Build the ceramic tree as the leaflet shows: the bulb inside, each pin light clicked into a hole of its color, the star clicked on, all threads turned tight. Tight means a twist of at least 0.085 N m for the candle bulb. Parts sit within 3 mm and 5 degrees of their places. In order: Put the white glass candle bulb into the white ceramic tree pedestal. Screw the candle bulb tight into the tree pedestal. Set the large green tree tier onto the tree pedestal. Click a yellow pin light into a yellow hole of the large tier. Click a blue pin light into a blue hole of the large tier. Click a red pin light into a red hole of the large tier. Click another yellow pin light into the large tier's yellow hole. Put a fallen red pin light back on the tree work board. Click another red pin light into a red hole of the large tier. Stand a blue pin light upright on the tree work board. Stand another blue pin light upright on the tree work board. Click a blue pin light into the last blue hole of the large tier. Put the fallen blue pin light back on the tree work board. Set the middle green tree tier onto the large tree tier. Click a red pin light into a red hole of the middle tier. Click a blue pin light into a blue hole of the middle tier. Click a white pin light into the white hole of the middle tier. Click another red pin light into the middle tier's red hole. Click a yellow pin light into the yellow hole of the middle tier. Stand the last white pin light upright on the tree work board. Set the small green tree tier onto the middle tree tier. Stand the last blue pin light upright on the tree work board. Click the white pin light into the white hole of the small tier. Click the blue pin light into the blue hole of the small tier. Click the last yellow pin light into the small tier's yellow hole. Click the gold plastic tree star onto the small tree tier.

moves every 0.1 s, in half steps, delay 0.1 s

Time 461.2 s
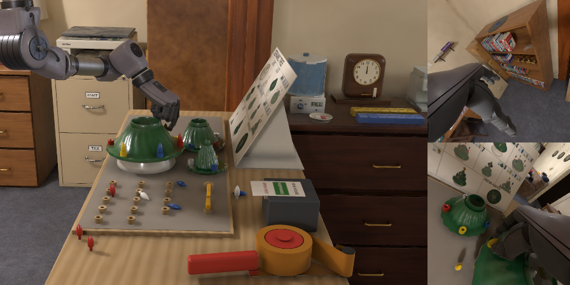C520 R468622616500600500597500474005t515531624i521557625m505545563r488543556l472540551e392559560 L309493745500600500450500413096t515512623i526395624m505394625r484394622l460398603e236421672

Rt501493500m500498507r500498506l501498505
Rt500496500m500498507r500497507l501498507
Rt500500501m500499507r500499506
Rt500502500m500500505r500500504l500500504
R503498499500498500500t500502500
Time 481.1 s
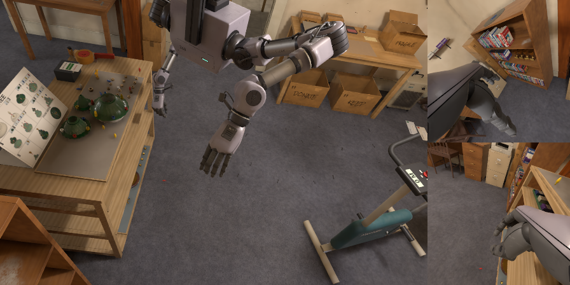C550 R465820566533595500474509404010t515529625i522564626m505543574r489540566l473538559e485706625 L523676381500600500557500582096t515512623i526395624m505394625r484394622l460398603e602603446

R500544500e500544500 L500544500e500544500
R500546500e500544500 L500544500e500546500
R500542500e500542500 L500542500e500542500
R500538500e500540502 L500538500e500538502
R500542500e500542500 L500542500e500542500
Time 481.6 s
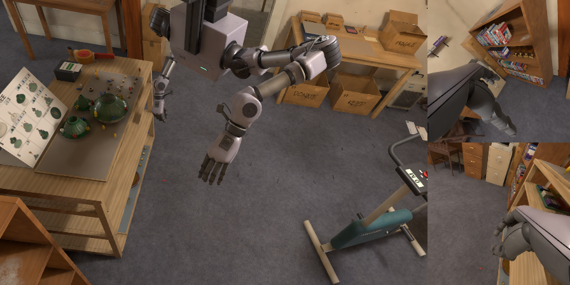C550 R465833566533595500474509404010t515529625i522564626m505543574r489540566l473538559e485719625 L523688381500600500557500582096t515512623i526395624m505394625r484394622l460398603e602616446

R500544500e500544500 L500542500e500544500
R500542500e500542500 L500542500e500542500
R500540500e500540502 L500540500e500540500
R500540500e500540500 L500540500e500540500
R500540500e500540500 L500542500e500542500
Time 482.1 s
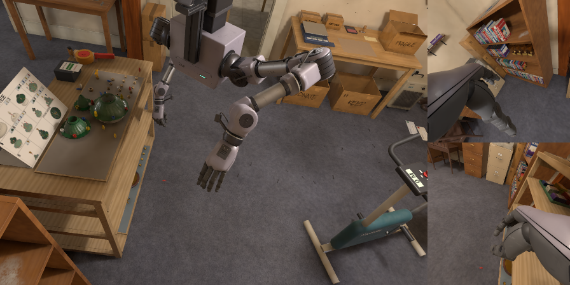C550 R465844566533595500474509404010t515529625i522564626m505543574r489540566l473538559e485730625 L523699381500600500557500582096t515512623i526395624m505394625r484394622l460398603e602627446

R500542500e500542502 L500542500e500542500
R500544500e500544500 L500544500e500544500
R500546500e500544500 L500544500e500544500
R500542500e500542500 L500544500e500542500
R500538500e500540502 L500540500e500540502
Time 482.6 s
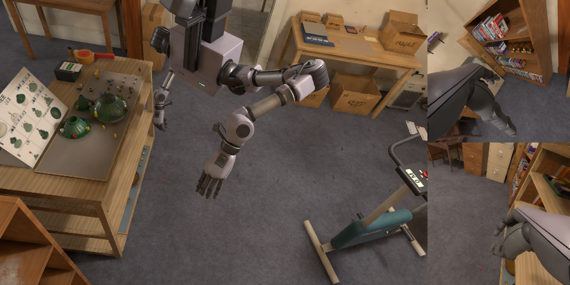C550 R465854566533595500474509404010t515529625i522564626m505543574r489540566l473538559e485740625 L523709381500600500557500582096t515512623i526395624m505394625r484394622l460398603e602636446

R500544500e500544500 L500544500e500544500
R500544500e500544500 L500542500e500542500
R500544500e498544500 L500544500e500544498
R500542500e500542500 L500542500e500544500
R500542500e500542500 L500542500e500542500
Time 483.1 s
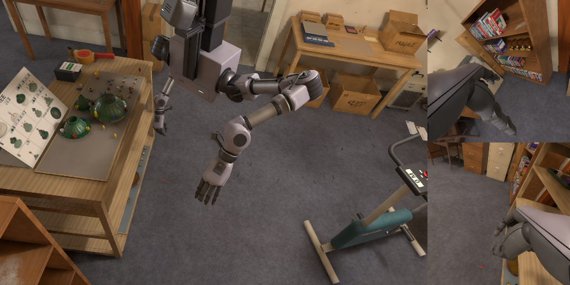C550 R465865566533595500474509404010t515529625i522564626m505543574r489540566l473538559e485751625 L523721381500600500557500582096t515512623i526395624m505394625r484394622l460398603e602647446

R500542500e500542500 L500540500e500540502
R500542500e500542500 L500542500e500542500
R500542500e500542500 L500542500e500542500
R500542500e500542502 L500542500e500542500
R500542500e500542500 L500542500e500542500
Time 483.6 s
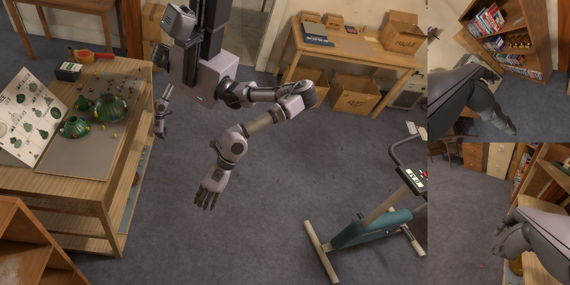C550 R465876566533595500474509404010t515529625i522564626m505543574r489540566l473538559e485761625 L523731381500600500557500582096t515512623i526395624m505394625r484394622l460398603e602658446

R500542500e500542500 L500542500e500542500
R500540500e500542500 L500542500e500542500
R500542500e500542500 L500542500e500542500
R500540500e500540502 L500540500e500540502
R500540500e500542502 L500540500e500540502
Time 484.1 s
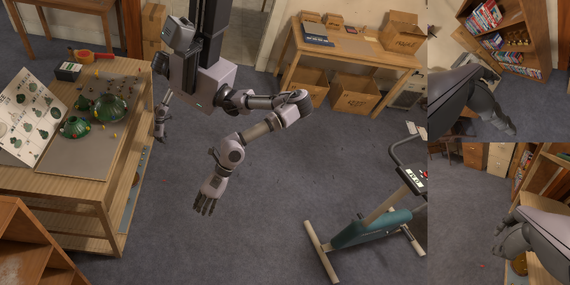C550 R465888566533595500474509404010t515529625i522564626m505543574r489540566l473538559e485774625 L523743381500600500557500582096t515512623i526395624m505394625r484394622l460398603e602671446

R500540500e500542502 L500540500e497540503
R500536500e501538504 L500534500e497534505
R500528500e501532504 L500528500e497528505
R500520500e501522502 L500522500e497522503
R500514500e500514500 L500514500e500514500
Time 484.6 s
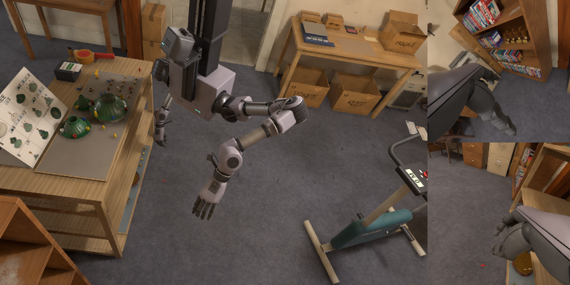C550 R465895566533595500474509404010t515529625i522564626m505543574r489540566l473538559e485782625 L523751381500600500557500582096t515512623i526395624m505394625r484394622l460398603e602679447

R500508500 L500508500
hold
hold
hold
R500502500
R500506500e500506500 L500506500e500506500
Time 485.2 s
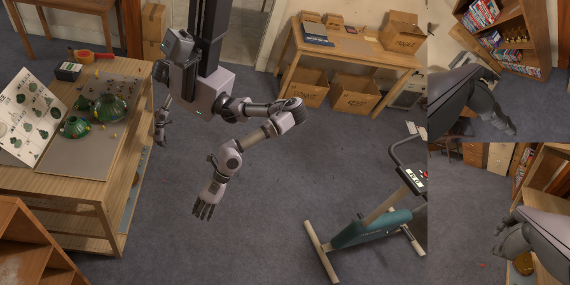C550 R465897566533595500474509404010t515529625i522564626m505543574r489540566l473538559e485784626 L523752381500600500557500582096t515512623i526395624m505394625r484394622l460398603e602680447

R500512500e500512500 L500512500e500512500
R500520500e500520500 L500520500e500520500
R500526500e500526500 L500526500e500526500
R500532500e500532500 L500532500e500532500
R500538500e500538500 L500538500e500538500
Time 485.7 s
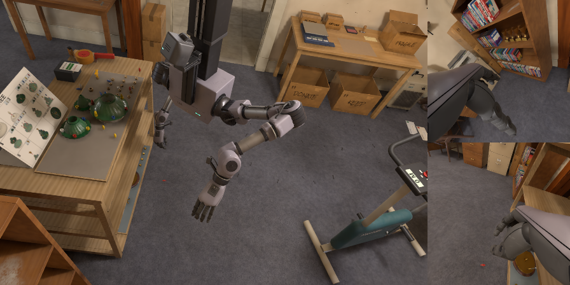C550 R465902566533595500474509404010t515529625i522564626m505543574r489540566l473538559e485788625 L523757381500600500557500582096t515512623i526395624m505394625r484394622l460398603e602684447

R500544500e500544498 L500544500e500544498
R500550500e499548496 L500552500e503552495
R500552500e499548496 L500552500e503552495
R500548500e499546498 L500548500e503548497
R500544500e500542500 L500542500e500542500
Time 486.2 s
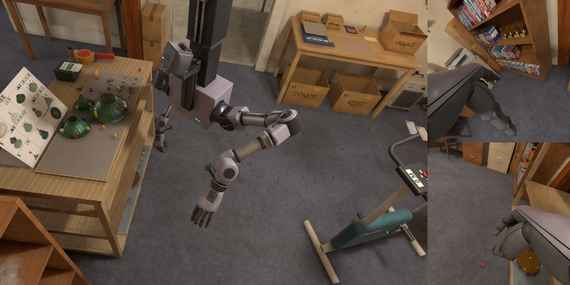C550 R465914566533595500474509404010t515529625i522564626m505543574r489540566l473538559e485799625 L523769381500600500557500582096t515512623i526395624m505394625r484394622l460398603e602696446

R500540500e500540500 L500540500e500540502
R500540500e500542500 L500540500e500540502
R500542500e500542500 L500542500e500542500
R500540500e500540500 L500540500e500540502
R500544500e500544500 L500542500e500544500
